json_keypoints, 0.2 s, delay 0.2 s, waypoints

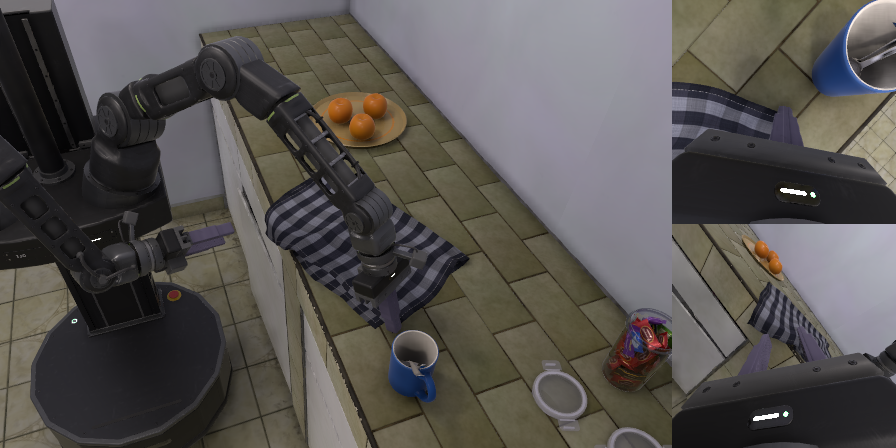R 269 321 71, -30 92 -24, 41 35 84, 46. L 562 587 17, 27 16 -95, 49 -87 0, 0. Camera 1091 252 879, -67 26 -70, 35 94 2
{"right": {"points": [305.6, 210.6, 100.2, 256.0, 309.7, 43.5, 282.8, 333.0, 99.1]}, "left": {"points": [529.6, 567.7, 130.6, 567.2, 577.9, 16.7, 557.3, 595.3, 16.7]}}

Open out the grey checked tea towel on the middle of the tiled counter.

{"right": {"points": [304.8, 210.8, 101.1, 256.0, 309.8, 43.8, 283.3, 333.3, 99.0]}, "left": {"points": [529.1, 566.4, 148.4, 572.3, 562.5, 34.1, 552.1, 603.8, 34.4]}}
